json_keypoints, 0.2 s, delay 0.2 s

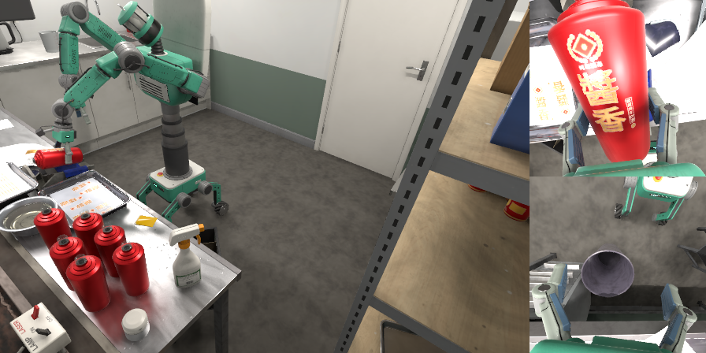R 413 -228 829, -5 6 -100, 8 100 6, 116. L 671 153 864, 29 1 -96, 9 -100 1, 75. Base. Camera 1021 1516 1622, -65 -50 -57, -64 77 7
{"right": {"points": [418.6, -235.4, 948.9, 407.5, -295.5, 825.2, 418.0, -160.1, 833.3]}, "left": {"points": [636.5, 151.3, 979.2, 675.0, 105.5, 864.8, 666.4, 200.5, 863.7]}, "base": [0.0, 0.0, 0.000]}

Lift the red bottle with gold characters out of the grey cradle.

{"right": {"points": [436.5, -236.1, 975.2, 399.1, -269.2, 846.7, 438.1, -141.9, 874.4]}, "left": {"points": [595.1, 159.7, 1039.0, 643.4, 101.5, 936.4, 649.4, 186.8, 926.9]}, "base": [0.0, -0.1, 0.000]}
